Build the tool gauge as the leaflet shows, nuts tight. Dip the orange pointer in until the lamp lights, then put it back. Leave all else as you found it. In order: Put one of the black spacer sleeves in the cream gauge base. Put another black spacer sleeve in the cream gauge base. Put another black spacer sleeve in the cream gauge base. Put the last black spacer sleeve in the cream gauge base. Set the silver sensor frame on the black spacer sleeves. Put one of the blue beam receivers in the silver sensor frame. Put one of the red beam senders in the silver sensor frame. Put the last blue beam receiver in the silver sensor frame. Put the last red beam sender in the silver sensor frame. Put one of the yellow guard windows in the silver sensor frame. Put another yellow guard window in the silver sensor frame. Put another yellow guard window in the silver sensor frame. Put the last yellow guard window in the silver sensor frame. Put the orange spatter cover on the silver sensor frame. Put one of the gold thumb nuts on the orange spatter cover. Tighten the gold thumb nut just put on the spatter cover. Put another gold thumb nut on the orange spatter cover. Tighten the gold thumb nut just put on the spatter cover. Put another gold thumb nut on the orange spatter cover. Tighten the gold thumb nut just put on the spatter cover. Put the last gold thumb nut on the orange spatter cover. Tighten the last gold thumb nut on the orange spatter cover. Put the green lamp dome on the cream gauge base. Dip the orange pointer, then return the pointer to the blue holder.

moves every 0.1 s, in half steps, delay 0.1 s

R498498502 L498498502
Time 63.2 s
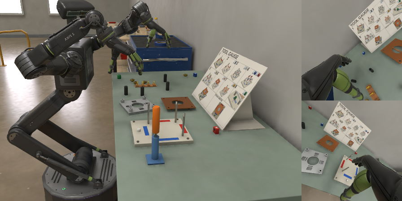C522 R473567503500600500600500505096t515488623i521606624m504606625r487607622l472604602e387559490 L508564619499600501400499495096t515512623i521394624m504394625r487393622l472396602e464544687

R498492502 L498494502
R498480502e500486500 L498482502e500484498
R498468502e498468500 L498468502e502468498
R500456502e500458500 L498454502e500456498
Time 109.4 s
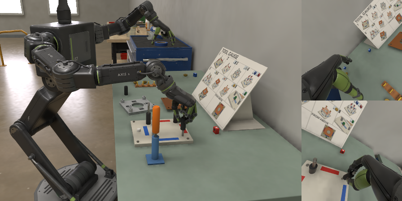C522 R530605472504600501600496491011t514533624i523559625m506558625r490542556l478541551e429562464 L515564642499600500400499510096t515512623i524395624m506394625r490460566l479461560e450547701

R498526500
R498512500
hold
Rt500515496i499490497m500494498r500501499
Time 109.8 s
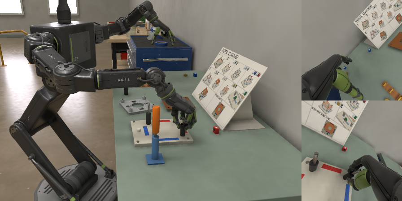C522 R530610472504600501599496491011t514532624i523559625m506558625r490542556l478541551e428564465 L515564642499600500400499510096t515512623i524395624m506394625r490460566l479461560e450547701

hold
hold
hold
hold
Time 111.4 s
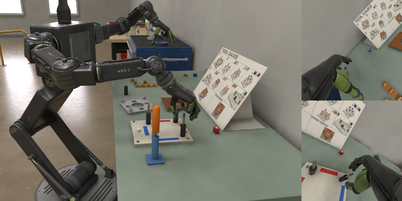C522 R530600472504600502599496491041t514518624i524574626m507575626r490540559l479539554e429560464 L515564642499600500400499510096t515512623i524395624m506394625r490460566l479461560e450547701

R459454562500496500500
R448476583500494502500r500501503l501500502
R445490589500494502500r500500502e486492488
R446500591500494502500l501500502
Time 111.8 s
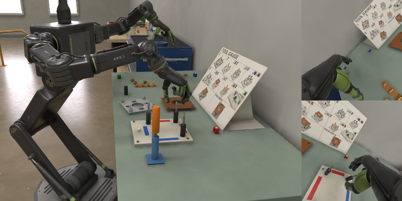C522 R521589487504600501600496494042t514518624i524575626m506576626r490541564l479539557e425556461 L515564642499600500400499510096t515512623i524395624m506394625r490460566l479461560e450547701

R446504593500494502500l500500502
R446506593500494502500r500499501
R448506591500494502500
R448506591500494502500
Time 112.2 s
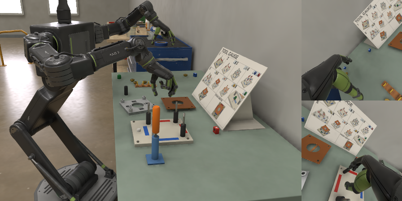C522 R510590508503600501600497498042t514518624i524575626m507576626r490541565l479539560e424556460 L515564642499600500400499510096t515512623i524395624m506394625r490460566l479461560e450547701

R448506593500494502500
R448504593500494502500e526498520
R446504593500494502500e534496528
R444504592500494500500e537502534
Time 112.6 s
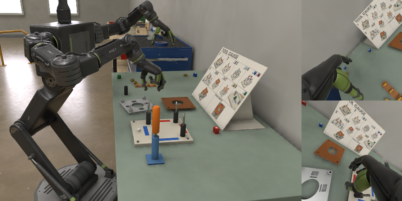C522 R499592528502600501600498502042t514518624i524575626m507576626r490540566l478539560e429557464 L515564642499600500400499510096t515512623i524395624m506394625r490460566l479461560e450547701

R444506592500494500500e539502538
R446508591500494502500
R448508591500494502500
R447506589498494502500
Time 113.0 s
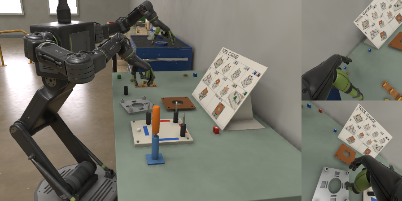C522 R487593549502600501600498507042t514518624i524575626m507576626r490540566l478539560e437557472 L515564642499600500400499510096t515512623i524395624m506394625r490460566l479461560e450547701

R445504589498494502500
R443506590500494500500
R443508590500494500500e544502583
R445510589500494502500e541500588
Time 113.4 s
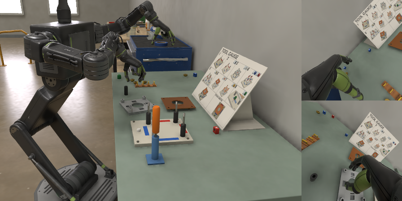C522 R476595569501600500599499511042t514518624i524575626m507576626r490540566l478539560e448559487 L515564642499600500400499510096t515512623i524395624m506394625r490460566l479461560e450547701

R452512582500494502500e532498588
R460516568500496500500e525482573
R465518553500496500500e517480562
R477522533e509496539
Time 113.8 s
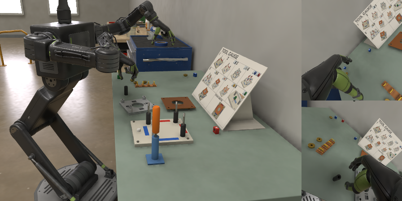C522 R467598585500600500599500514042t514518624i524575626m507576626r490540566l478539560e455557504 L515564642499600500400499510096t515512623i524395624m506394625r490460566l479461560e450547700

R488524512
R494516501
hold
hold
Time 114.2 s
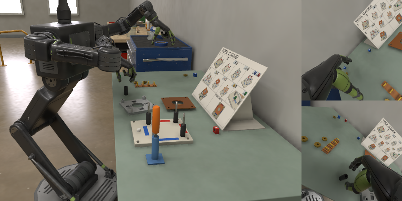C522 R464603589500600500599500515042t514518624i524575626m507576626r490540566l478539560e456557509 L515564642499600500400499510096t515512623i524395624m506394625r490460566l479461560e450547700

hold
hold
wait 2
R500512500
R502526500
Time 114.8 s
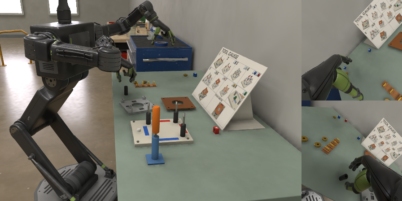C522 R464603589500600500599500515042t514518624i524575626m507576626r490540566l478539560e456558509 L515564642499600500400499510096t515512623i524395624m506394625r490460566l479461560e450547700

R502534500
R500536498e496532499
R498530498e494540499
R498522498e494536499
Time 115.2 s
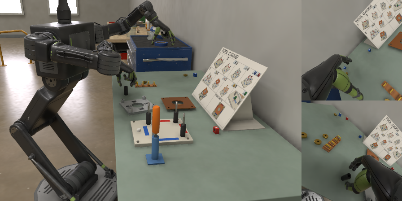C522 R465609590500600500599500515042t514518624i524575626m507576626r490540566l478539560e456562509 L515564642499600500400499510096t515512623i524395624m506394625r490460566l479461560e450547700

R500510498e496520501
hold
R498498500
hold
